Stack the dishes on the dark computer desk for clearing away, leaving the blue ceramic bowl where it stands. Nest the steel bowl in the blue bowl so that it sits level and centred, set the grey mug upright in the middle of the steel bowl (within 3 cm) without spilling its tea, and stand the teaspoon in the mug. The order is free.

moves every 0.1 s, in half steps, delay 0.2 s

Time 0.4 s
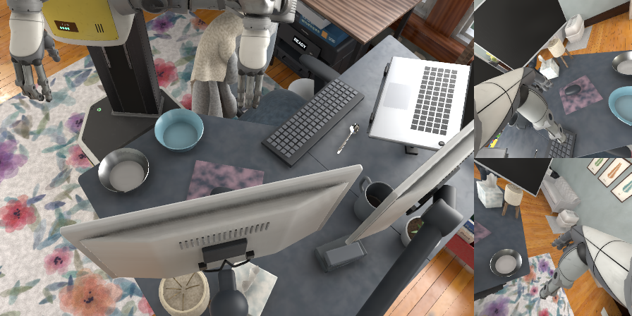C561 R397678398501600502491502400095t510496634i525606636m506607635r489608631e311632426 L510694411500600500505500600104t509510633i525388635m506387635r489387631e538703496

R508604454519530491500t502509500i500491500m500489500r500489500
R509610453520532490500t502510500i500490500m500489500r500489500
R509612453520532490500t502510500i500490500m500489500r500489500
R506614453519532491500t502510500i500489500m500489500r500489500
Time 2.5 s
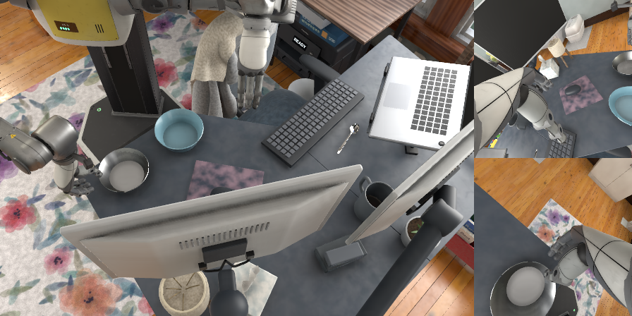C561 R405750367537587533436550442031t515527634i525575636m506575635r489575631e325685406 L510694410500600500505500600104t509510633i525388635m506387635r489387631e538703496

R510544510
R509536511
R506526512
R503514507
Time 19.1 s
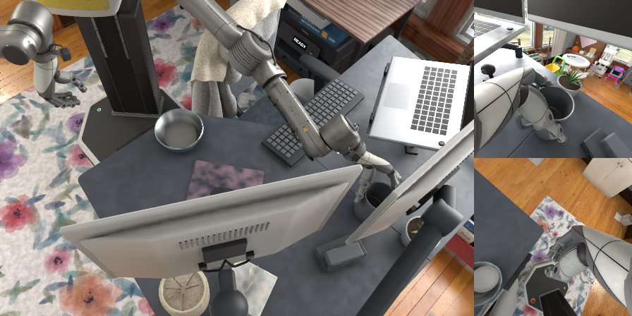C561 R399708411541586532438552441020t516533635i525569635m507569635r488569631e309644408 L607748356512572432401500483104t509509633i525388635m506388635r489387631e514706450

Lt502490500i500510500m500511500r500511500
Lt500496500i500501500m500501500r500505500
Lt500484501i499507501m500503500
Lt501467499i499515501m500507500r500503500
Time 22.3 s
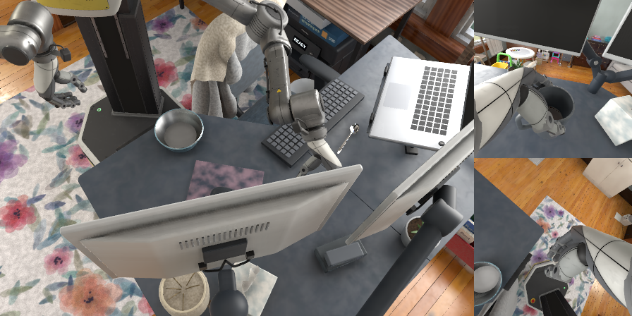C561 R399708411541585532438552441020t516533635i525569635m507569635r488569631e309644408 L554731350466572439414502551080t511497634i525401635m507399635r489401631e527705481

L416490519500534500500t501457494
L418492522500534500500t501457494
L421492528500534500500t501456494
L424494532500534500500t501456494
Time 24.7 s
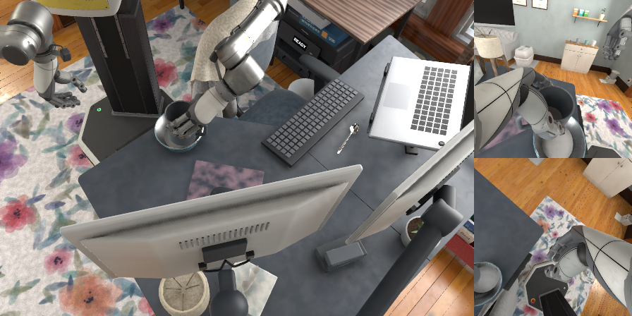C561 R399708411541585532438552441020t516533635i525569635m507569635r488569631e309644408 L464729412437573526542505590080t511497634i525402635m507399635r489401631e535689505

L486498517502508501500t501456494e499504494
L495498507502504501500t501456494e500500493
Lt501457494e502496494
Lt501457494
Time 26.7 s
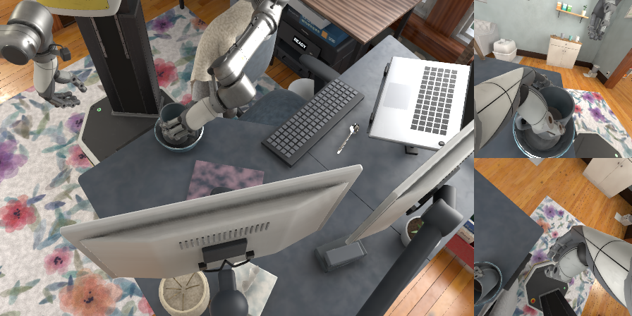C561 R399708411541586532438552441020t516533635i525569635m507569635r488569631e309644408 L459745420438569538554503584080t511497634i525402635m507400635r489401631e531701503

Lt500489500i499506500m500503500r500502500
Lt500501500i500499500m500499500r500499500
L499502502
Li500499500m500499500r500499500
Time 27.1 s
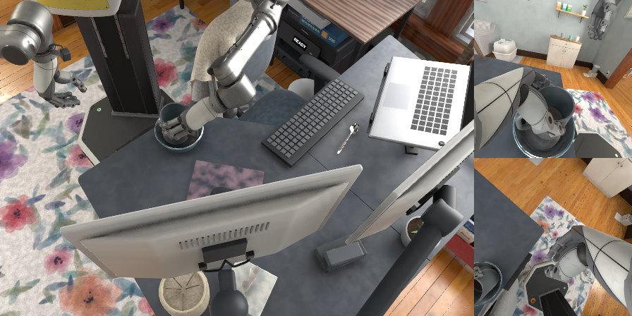C561 R399708411541586532438552441020t516533635i525569635m507569635r488569631e309644408 L459745420438569538554503584081t511498634i525402635m507400635r489402631e531701504

Lt500499500i500499500m500499500r500498500
Lt500501500i500497500m500497500r500496500
Lt499505500i499492500m500494500r500492500
Lt499509499i499493501m500491500r500491500
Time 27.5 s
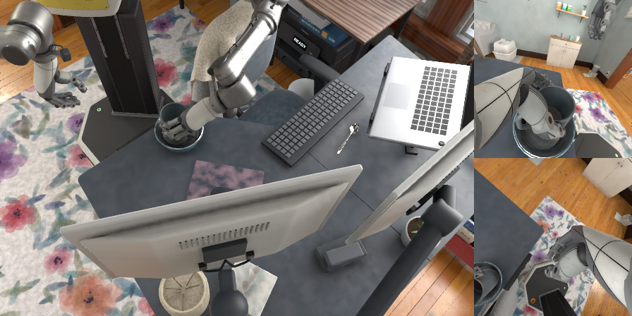C561 R399708411541586532438552441020t516533635i525569635m507569635r488569631e309644408 L459746420438569538554503584085t510501634i526400635m507398635r489400631e531701504

Lt499508499i499492500m499493500r500492500
Lt499504500
hold
L496498502
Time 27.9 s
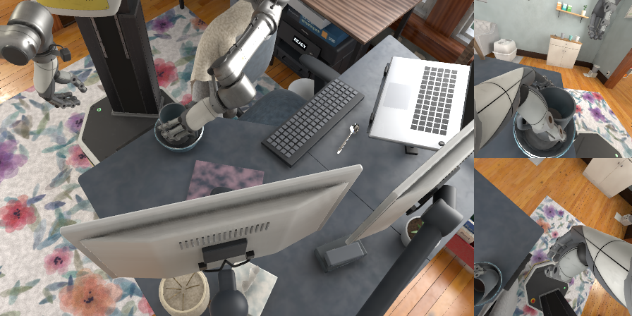C561 R399708411541586532438552441020t516533635i525569635m507569635r488569631e309644408 L459746419438569538554503584103t509508633i525390636m507389635r489390632e531701504

L499486502
L502470501
L502452501
L503440500
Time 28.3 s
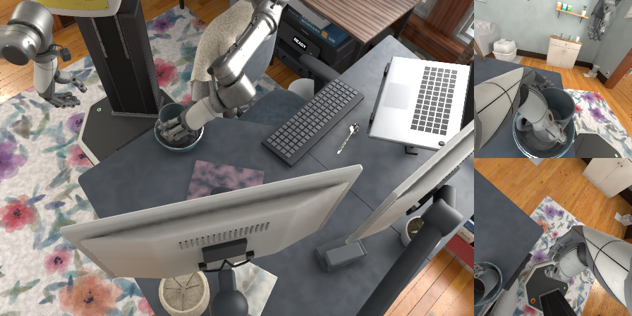C561 R399708411541586532438552441020t516533635i525569635m507569635r488569631e309644408 L459744419438569538554503584104t509510633i525390636m506388635r489388632e532700504

L504436501
L504438501e512460494
L502452501
L500466500
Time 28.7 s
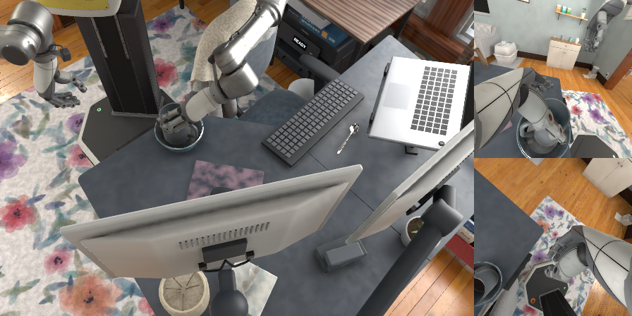C561 R399708411541585532438552441020t516533635i525569635m507569635r488569631e309644408 L460732419439570537554503584104t509510633i525390636m506388635r489388632e534693504

L499484502
L499496502
hold
hold
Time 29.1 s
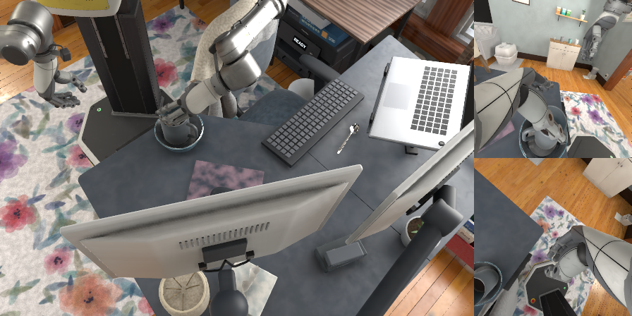C561 R399708411541585532438552441020t516533635i525569635m507569635r488569631e309644408 L461724419439569537554503584104t509510633i525390636m506388635r489388632e535688503

hold
hold
hold
L498502503
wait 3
Lm500501500
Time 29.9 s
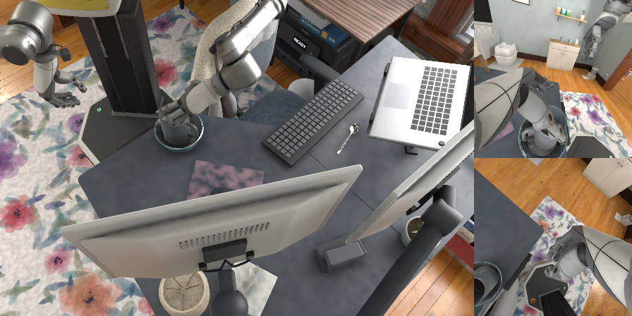C561 R399708411541586532438552441020t516533635i525569635m507569635r488569631e309644408 L461724419438569538554503584104t509510633i525390636m506388635r489388632e535689503

Li498498499m499516499r499508501
Li495498499m499543485r498540494
Li493497499m500558461r499562470
Lt500501500i494497499m501545450r501555444
Lm502520462r501528451
hold
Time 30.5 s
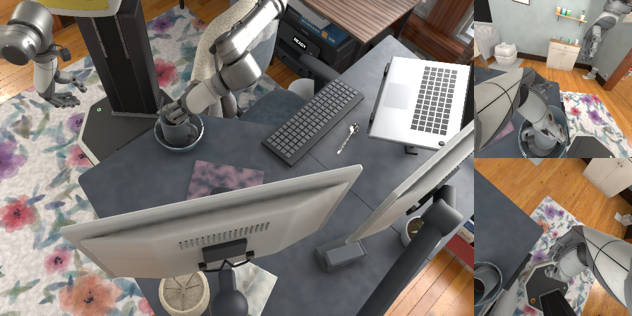C561 R399708411541586532438552441020t516533635i525569635m507569635r488569631e309644408 L461724419438569538554503584082t509510633i520390635m505433619r488430624e535689503

Lm500501494r501501493
Li500498499r501499495
L507504500500496497500t501494501i500503501
L524506497500490493500t502491501i500506500
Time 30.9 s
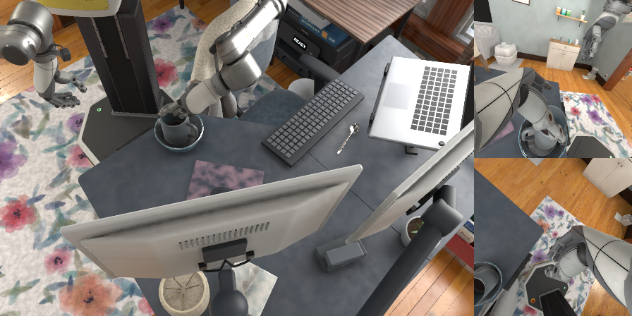C561 R399708411541586532438552441020t516533635i525569635m507569635r488569631e309644408 L461724419438569538554503584073t509510633i516390635m507453581r489458575e535689503

L550512496502480487500t502489501i500508500
L576516493503470482500t502490500i500509499
L596520490503464478500t502490499i500509499
L608526486506458475500t502490495i500509495
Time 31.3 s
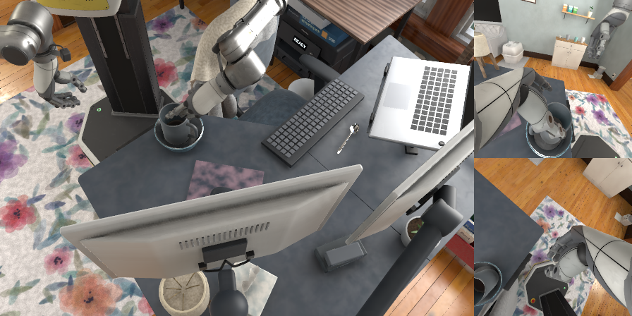C561 R399708410541585532438552441020t516533635i525569635m507569635r488569631e309644408 L467726417439572533547499588060t510501634i517398636m506453580r490456571e536685507

L613528487505458472500t502490492i499510492e504444530
L614526488505458472500t503490490i500510490
L616526489504458473500t502491493i500510493
L616528489504460473500t502490496i501509496
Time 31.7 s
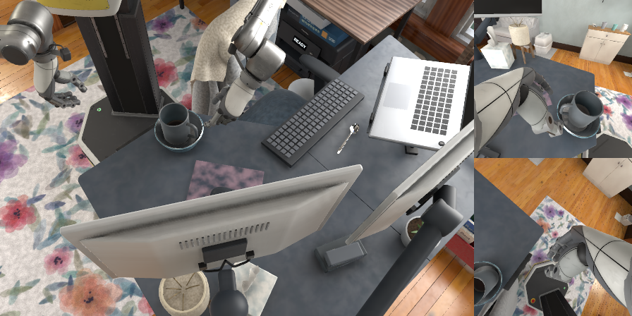C561 R399708411541585532438552441020t516533635i525569635m507569635r488569631e309644408 L490731414445581518518490598040t513488630i516411631m506453580r490456571e536676515

L616528492504460473500i501510499
L615528494504462473500t501495499i501510500
L614530498503464475500i501505500e501490496
L615532501503464475500t501497500i501505500e501498491
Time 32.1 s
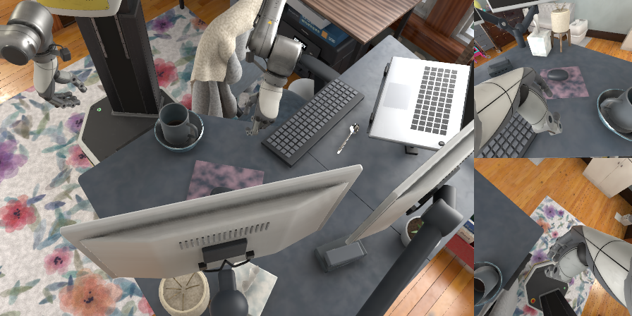C561 R399708411541585532438552441020t516533635i525569635m507569635r488569631e309644408 L516737410457590506486486598022t515476623i517423624m506453580r490456571e536670519

L615534504502466477500e501506491
L615536508503466478500t501496500
L615536511503468478500t501495500
L614538515503468478500t500499500
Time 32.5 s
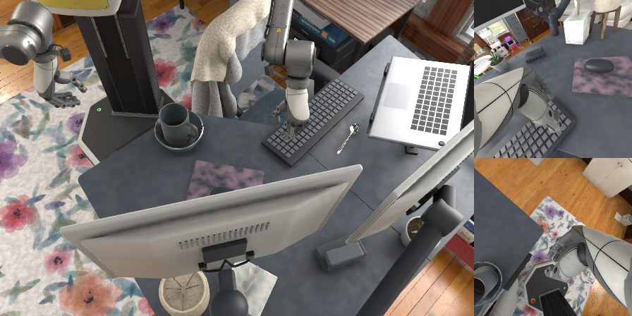C561 R399708411541586532438552441020t516533635i525569635m507569635r488569631e309644408 L542744409471596499459488590015t516473622i518430624m506453580r490456571e537670518

L611542520503468478500t500496499i500505498m500500499r500500499
L609544523502468480500t500498500i499500500m500500501r499500500
L602544526502470480500
L592542526502474480500m500499501r500500501
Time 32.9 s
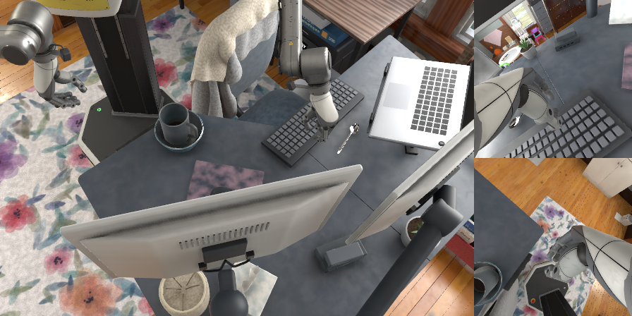C561 R399708411541586532438552441020t516533635i525569635m507569635r488569631e309644408 L565751411484599498440492580011t516470622i518431624m506453580r490456571e536676515

L573534522502478484500
L547526516501484488500
L526516511501490491500
hold
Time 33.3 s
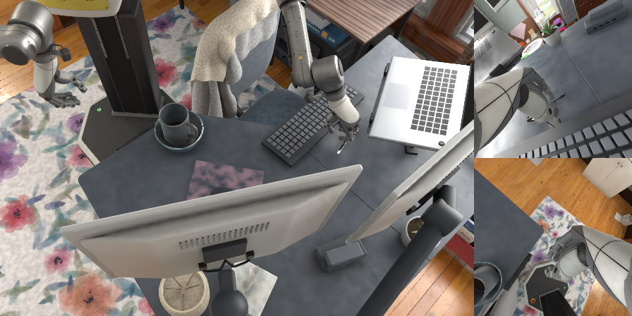C561 R399708411541586532438552441020t516533635i525569635m507569635r488569631e309644408 L589761416498600498423500564009t517467622i518431624m507453580r489456572e535687512

L499500502500498497500
hold
L499500502
hold
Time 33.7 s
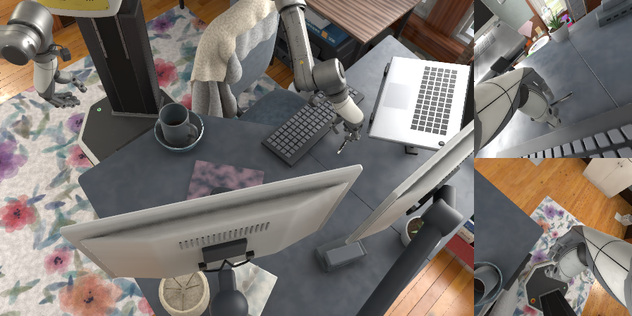C561 R399708411541586532438552441020t516533635i525569635m507569635r488569631e309644408 L593763417502600498420503561009t517467622i518431624m507453580r489456572e534690512

hold
L499498502
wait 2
L499500502
hold
L499502502
L508510499
L518520496500502500500
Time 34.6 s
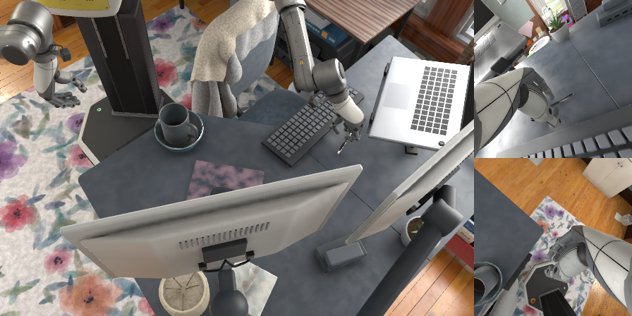C561 R399708411541586532438552441020t516533635i525569635m507569635r488569631e309644408 L593763417502600498420503560009t517467622i518431624m507453580r489456572e534691511

L516524494
L510524497
L504522501
L502518501
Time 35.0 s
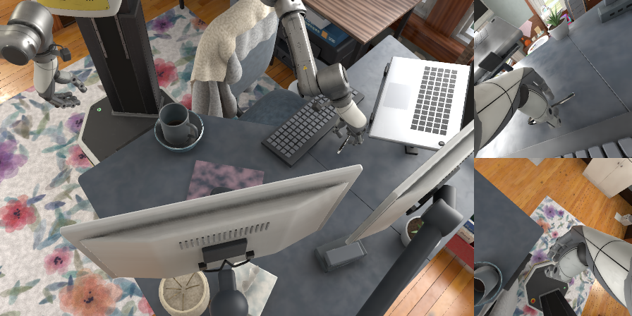C561 R399708410541586532438552441020t516533635i525569635m507569635r488569631e309644408 L596767415502600498421502561009t517467622i518431624m507453580r489456572e534693508

L499510502
hold
hold
L499502502
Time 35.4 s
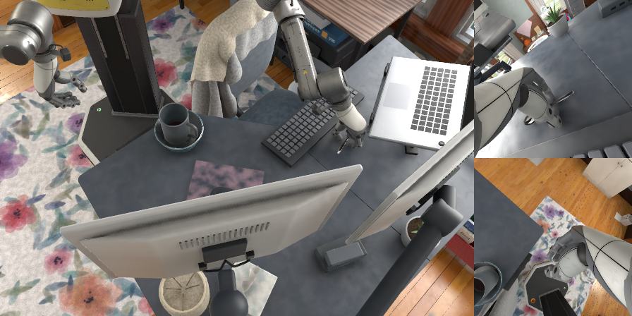C561 R399708411541586532438552441020t516533635i525569635m507569635r488569631e309644408 L597771415502600498421503561009t517467622i518431624m507453580r489456572e533696506

hold
L498502503
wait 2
Lt500499500i500502500
L499500502t501495500i501505500
hold
Lt501495500i501505500
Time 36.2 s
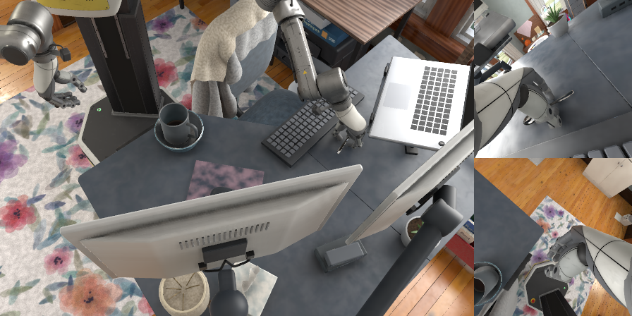C561 R399708411541586532438552441020t516533635i525569635m507569635r488569631e309644408 L597771415502600498421503561009t517467622i518431624m507453580r489456572e533697506

L496500502t501495500i500505500
Lt501495500i500505500
Lt501495500i500505500
Lt501495500i501505500
